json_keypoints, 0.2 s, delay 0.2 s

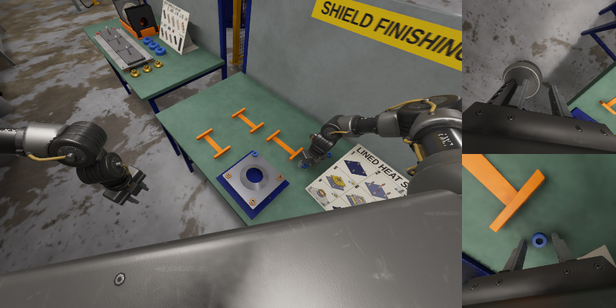R 450 -464 16, 0 0 -100, 0 -100 0, 51. L 362 279 192, 0 0 -100, 82 -57 0, 42. Base. Head -10 58. Camera 118 -12 772, 52 -9 -85, -17 -98 0
{"right": {"points": [449.3, -464.1, 135.7, 450.1, -428.7, 15.7, 449.8, -499.2, 15.6]}, "left": {"points": [361.9, 278.3, 311.7, 386.9, 261.1, 191.6, 336.4, 296.2, 191.8]}, "base": [0.0, 0.0, 0.000], "head": [-0.174, 1.012]}

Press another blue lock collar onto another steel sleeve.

{"right": {"points": [449.1, -463.7, 134.9, 449.9, -448.4, 14.9, 449.7, -478.9, 14.8]}, "left": {"points": [362.0, 278.4, 311.5, 387.0, 261.2, 191.5, 336.5, 296.3, 191.6]}, "base": [-0.2, 0.0, 0.000]}
